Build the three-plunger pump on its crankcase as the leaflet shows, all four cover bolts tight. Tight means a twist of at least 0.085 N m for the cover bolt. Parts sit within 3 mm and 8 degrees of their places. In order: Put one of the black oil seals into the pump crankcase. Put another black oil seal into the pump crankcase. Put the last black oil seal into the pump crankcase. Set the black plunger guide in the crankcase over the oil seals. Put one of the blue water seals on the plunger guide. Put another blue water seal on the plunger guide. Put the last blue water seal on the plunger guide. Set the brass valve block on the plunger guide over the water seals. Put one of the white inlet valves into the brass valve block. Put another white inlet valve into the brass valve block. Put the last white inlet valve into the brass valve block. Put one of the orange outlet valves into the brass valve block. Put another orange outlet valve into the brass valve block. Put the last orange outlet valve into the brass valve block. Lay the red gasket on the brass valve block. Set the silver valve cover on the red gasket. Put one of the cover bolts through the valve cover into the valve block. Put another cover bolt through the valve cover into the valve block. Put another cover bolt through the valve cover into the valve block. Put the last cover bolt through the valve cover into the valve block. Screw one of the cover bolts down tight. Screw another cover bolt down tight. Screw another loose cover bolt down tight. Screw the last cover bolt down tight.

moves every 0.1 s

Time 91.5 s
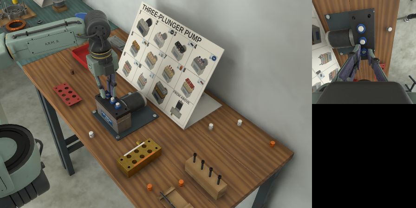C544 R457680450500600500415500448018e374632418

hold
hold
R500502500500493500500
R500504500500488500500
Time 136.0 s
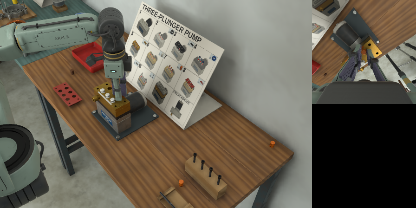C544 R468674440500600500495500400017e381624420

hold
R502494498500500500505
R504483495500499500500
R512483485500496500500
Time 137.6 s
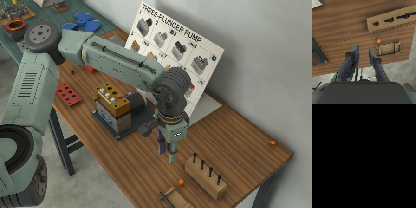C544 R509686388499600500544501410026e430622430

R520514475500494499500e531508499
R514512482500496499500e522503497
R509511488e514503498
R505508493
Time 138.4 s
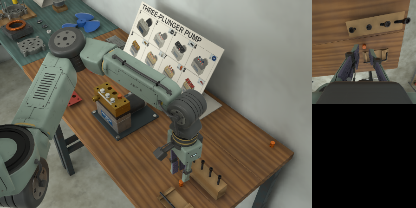C544 R516692379500600501550500413026e441625429

R500517500
R500518500
R500514501
R500511500
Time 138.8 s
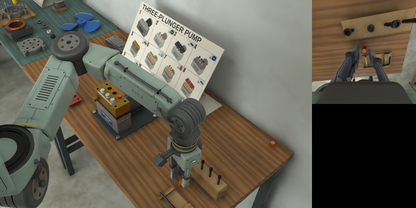C544 R516699379500600500550500413026e442629430

R500508500
R500506500
R500504500
R500502500
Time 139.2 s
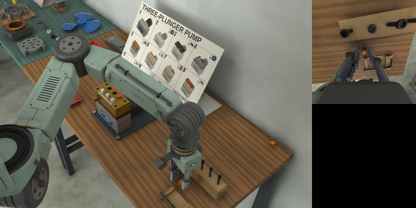C544 R516702379500600500550500413026e443631431

R500501500
R500501500500500500481
R500500500
hold
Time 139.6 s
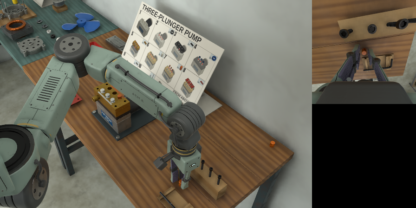C544 R516702379500600500550500413018e443631431

hold
hold
hold
hold
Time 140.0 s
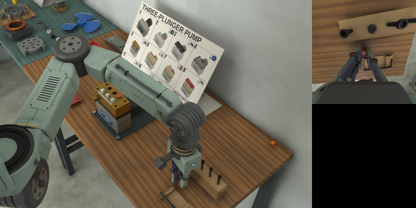C544 R516702379500600500550500413012e443631431

hold
hold
hold
R499487501500501500500e497492499
R497474503500503500500e493486498
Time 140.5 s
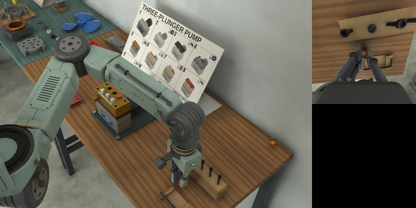C544 R516700379500600500549500413011e442629430

R490464512500508500500e481486500
R482463522499513500500e468490502
R476469532499516501500e459496504
R472475537500517501500e456500503
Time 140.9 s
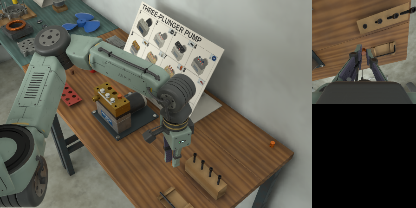C544 R509685388501600500534500406011e429625431

R470480541500517501500
R469484541500516501500
R468485542501516500500e456509498
R468485542501516500500e459506495
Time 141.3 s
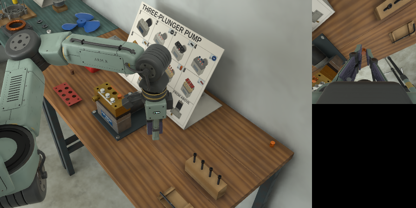C544 R496677405501600500510500400011e410629431

R467485543500517501500e459498491
R468485542500516501500e462492488
R468484542501516501500e467494488
R469485541501516500500e469489485
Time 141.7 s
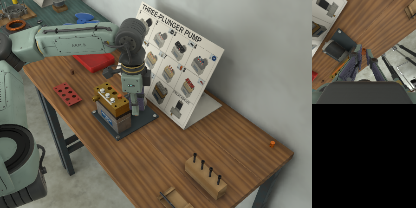C544 R481670423500600500485500401011e393628427

R469487541500516500500e473492486
R470488539500515501500e478499490
R476493533501513501500e484493490
R480497527501510500500e486491490
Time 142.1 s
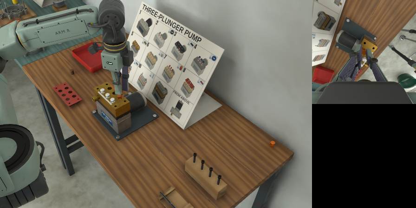C544 R469665440500600499464499407011e383625421

R485502519501506500500e490498494
R490507513e492504497
R495510507
R498509502
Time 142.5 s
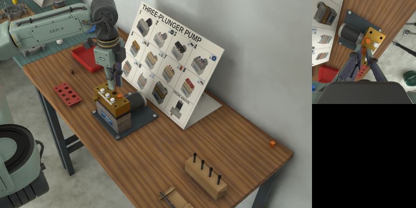C544 R464668446500600500459500409011e379625420

R500505500
hold
hold
R500502500
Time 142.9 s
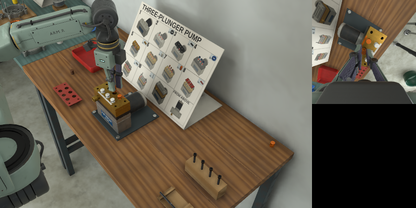C544 R464669446500600500459500409011e379626420

R500505500500498500500
R501506500500492500500
R501505500500486500500
R500504500500482500500
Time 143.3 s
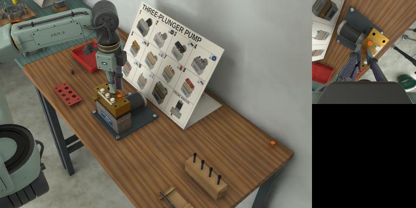C544 R464671446500600500472500404011e379626420

R500505501500482500500e498494497
R500507501500484500500
R500507501500487500500
hold
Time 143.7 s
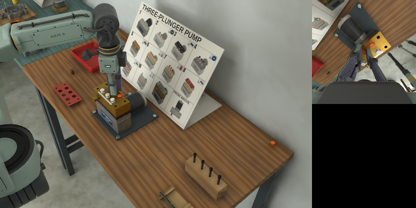C544 R464674446500600500494500400011e379625419

R500501500500498500500
hold
hold
R500501500500500500515
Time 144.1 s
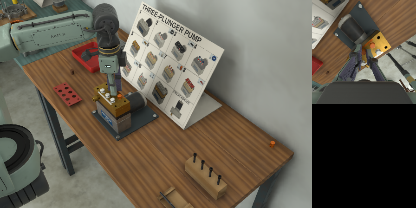C544 R464673446500600500494500400011e379625419

R500501500500500500510
hold
hold
R502493500500500499505
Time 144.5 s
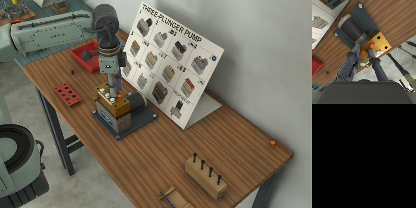C544 R464674446500600500494500400021e379625419

R505482499
R516480496500498499500
R533489491500495498500e524490509
R545499488500494497500e531492512
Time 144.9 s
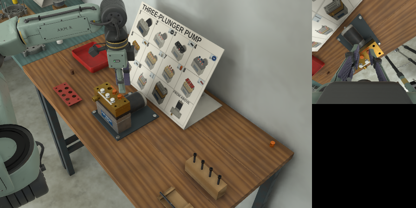C544 R474667443502600500499500400026e384622421

R550505486500494496500e535495513
R550508486500493496500e535497512
R551509485500493496500e537500512
R550509485500493496500e537500510
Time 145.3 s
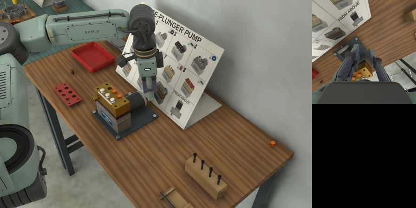C544 R496671437507600500509500400026e400620426

R550509485501493496500e537500508
R550509486501493495500e538501506
R550509487501494495500e538503505
R550510487501493495500e540502503
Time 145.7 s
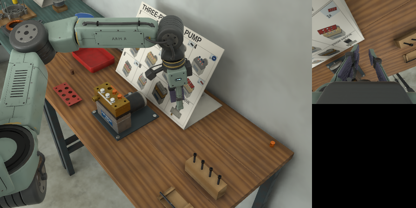C544 R518675431513599502519500402026e418620430

R550510486501493496500e541503501
R550510486501493496500e542502498
R552511486501493496500
R551510488501493497500
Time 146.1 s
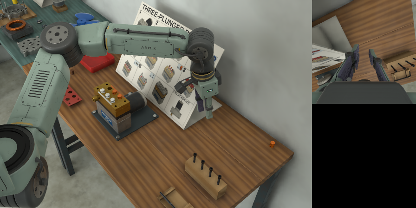C544 R540679426517598505529500404026e437621429

R550510488501493498500
R551510489501493499500e549506487
R551511489501494499500e549506483
R552511489500493499500e549510480
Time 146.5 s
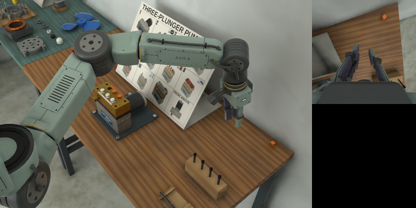C544 R562683421517598507539500408026e458624424

R551510489500493499500e550511476
R548509490501494499500
R546510490501494499500
R538510493501495499500
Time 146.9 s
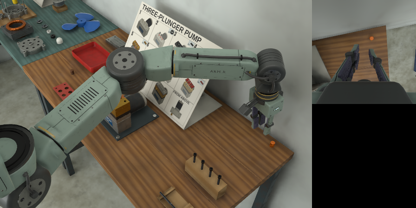C544 R582687416516598508547500412026e480630412

R530510495501496499500
R521510497
R514510498
R508508500
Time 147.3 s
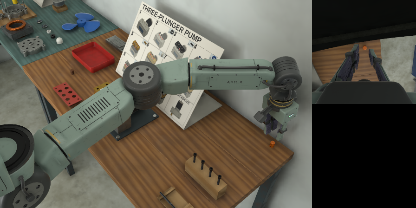C544 R591691415516598509549500413026e490635403

R503504500
hold
hold
hold
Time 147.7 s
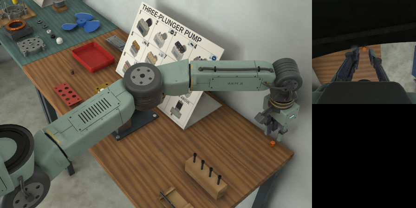C544 R591692415517598510549500413026e491635403

R501509500
R500517500
R500519499
R500514500e500503501
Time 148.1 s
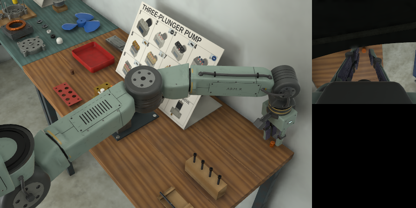C544 R591698415517598510549500413026e490638404

R500511500
R500509500
R500508500
R500505500
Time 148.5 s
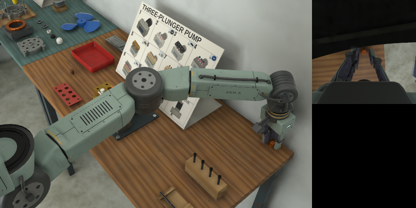C544 R591702415517598510549500413026e491639404

R500502500
hold
R500500500500500500481
hold
hold
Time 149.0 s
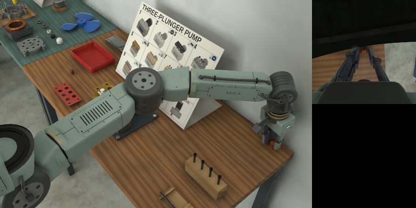C544 R591702415517598510549500413023e491640404

hold
hold
hold
hold
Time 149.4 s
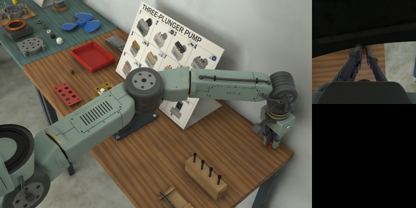C544 R591702415517598510549500413012e491640404

hold
hold
hold
R499487501
R496473502500502500500
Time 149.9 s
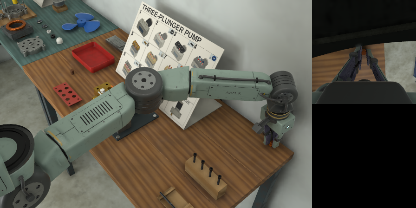C544 R591701415517598510549500413011e490639404

R483465505500505500500
R468466509500509500500e468476527
R457473514499511501500e456477532
R451481515499511501500
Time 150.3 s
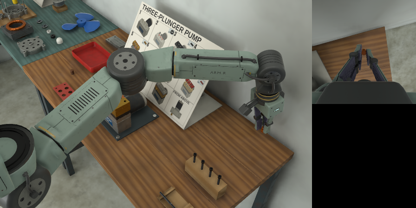C544 R579686418518598508539501408011e477629414

R449488515499510501500
R446490515499511501500
R445491515499511501500e448490522
R445492515499511501500
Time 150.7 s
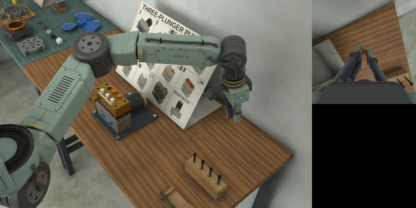C544 R556682425519598505524500403011e454625426

R447492515499511501500
R448491515499511501500
R448491515500510501500e450497507
R447492516500511501500e450497504
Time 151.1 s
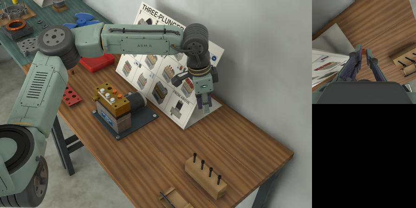C544 R533678431520598502508501400011e431624431

R448493516499511501500e451501502
R447493516499511501500e450503499
R448492515499511501500e453506497
R448492514499511501500e454505494
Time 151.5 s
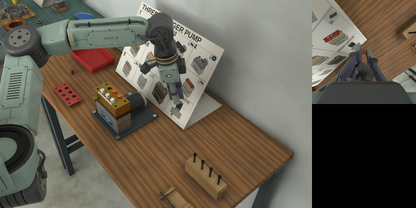C544 R511674437520598499492500400011e409625430

R447492515500511501500
R446491516500511501500
R447491516500511501500e458508488
R448492516499511501500e462507487
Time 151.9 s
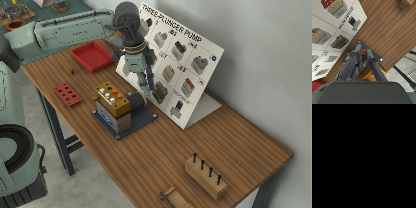C544 R488670444519598496476501403011e390628426

R449492515499510501500e465507486
R450493515499510500500e467508485
R457496512500509500500e474507487
R466498510500507501500e481506490
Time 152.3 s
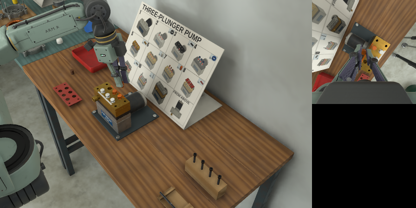C544 R467667449519598493462500407011e376631419

R475500507e488504493
R482503505e490504494
R489505504e493504496
R495507502e496504498
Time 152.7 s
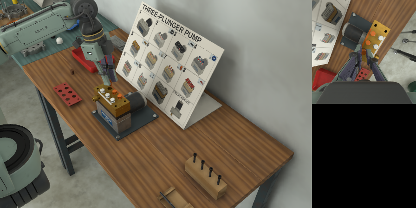C544 R459668452518598492459500409011e371633416

hold
R500502500
hold
hold
R500502500
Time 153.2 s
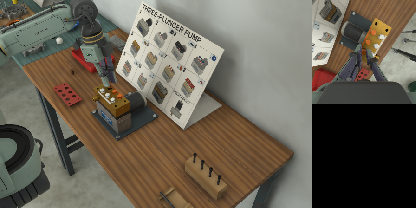C544 R459669452517598492459500409011e371634416

R500505500500499500500
R500506500500493500500
R500505500500486500500
R500504500500482500500e493495494
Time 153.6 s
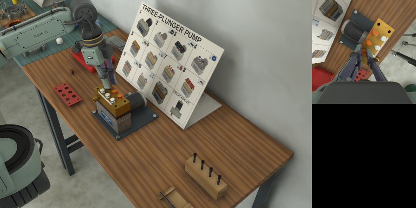C544 R459671452518598494469500405011e370634416

R500504500500481500500e494493494
R500504500500484500500
R499502500500488500500
R500501500500493500500
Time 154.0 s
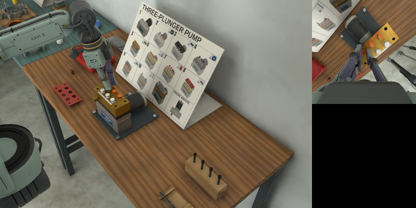C544 R458673452519598498492500400011e368632414

hold
hold
hold
R500499500500500500514
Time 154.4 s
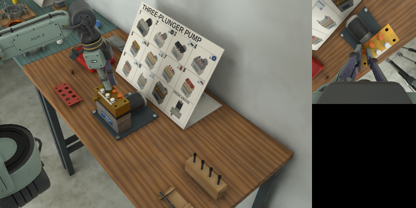C544 R458673452519598499495500400012e368632414

R500499500500500500509
R500500500
hold
R497495502500501500540
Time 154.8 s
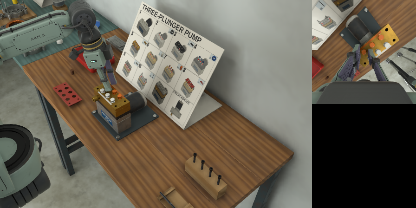C544 R458673452519598499494500400021e368632414

R492485504500503501540
R481486510501509503540e499493497
R466498519501517506540e495499496
R456511525502523508540e493506496
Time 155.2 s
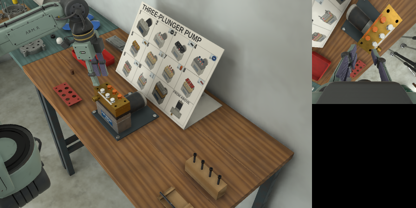C544 R448670458512599497476500403045e367631412

R452517526503525509500e492507495
R452519525503525508500e490507493
R453520525503526507500e488499489
R455522525503525505500e488500489
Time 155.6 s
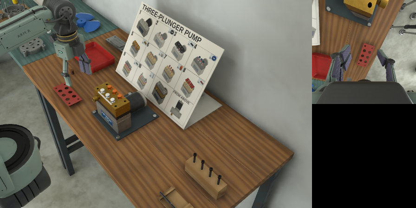C544 R427678469501600499442499419072e362633409

R459524523502523502500e488507490
R467525519501520501500
R477524513501514501500
R487522507501509500500
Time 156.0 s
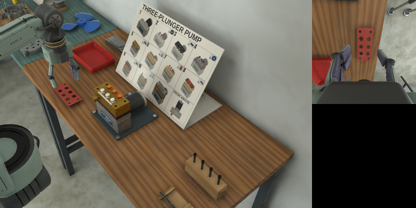C544 R414689476500600499423500436072e358638406

R494517503
R497511501
R499505500
hold
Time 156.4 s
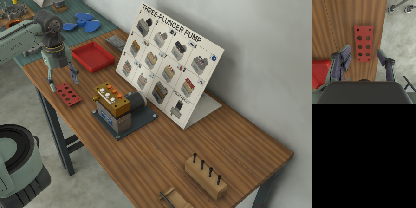C544 R413693476500600500422500438072e357641406

hold
hold
R500508500
R500516500
R500518500e500506501
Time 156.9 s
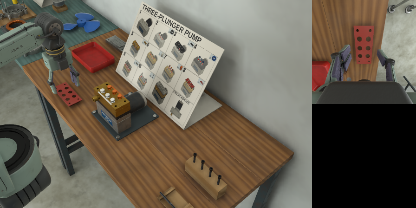C544 R413696476500600500422500438072e357643406

R500514500
R500511500
R500509500
R500507500
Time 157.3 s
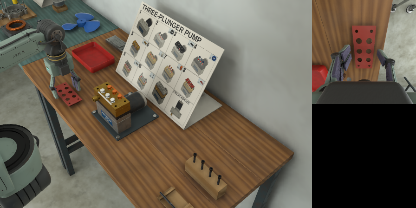C544 R413701476500600500422500438072e357645406

R500505500
hold
hold
R500500500500500500473
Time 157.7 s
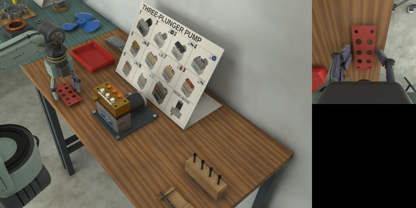C544 R413703476500600500422500438072e357646406

hold
hold
hold
hold
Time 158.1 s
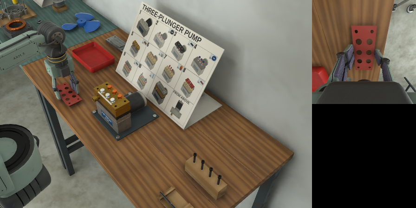C544 R413703476500600500422500438056e357646406

hold
hold
hold
hold
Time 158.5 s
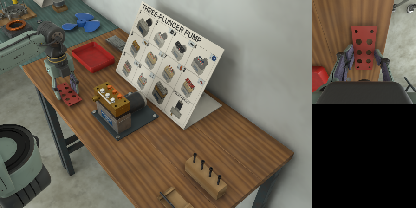C544 R413703476500600500422500438055e357646406

hold
R501488500
R501474499
R503462498e503477500
